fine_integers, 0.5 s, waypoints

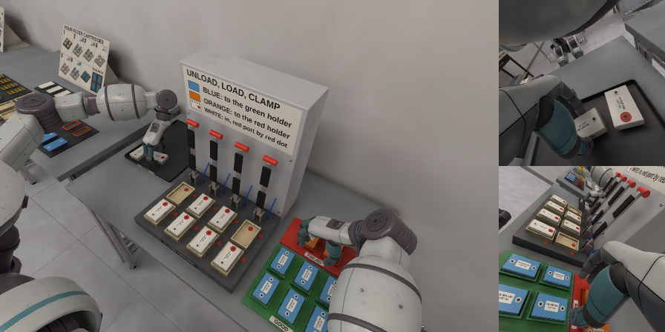R 655 -558 95, 0 0 -100, 27 96 0, 63, tips 21 16 153, 30 99 155, 5 100 155. L 743 214 -7, 0 1 -100, 97 24 0, 46, tips 21 -25 153, 30 -92 155, 6 -93 154. Base. Camera 224 -557 795, 62 35 -70, 54 -84 6
65509,-55777,9535,-4308,-31115,19,6268,2107,1636,15334,3006,9917,15481,547,9971,15495,74325,21398,-726,-19337,-24731,-99,4646,2138,-2530,15308,3016,-9178,15468,594,-9254,15402,0,0,0

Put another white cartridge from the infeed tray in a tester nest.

65509,-55774,9533,-4307,-31114,18,6252,2115,1582,15336,3000,9889,15480,542,9993,15487,74226,21456,3099,-19338,-24735,-96,2971,2246,-4304,15005,3002,-7863,15258,592,-8423,15315,0,-4,1
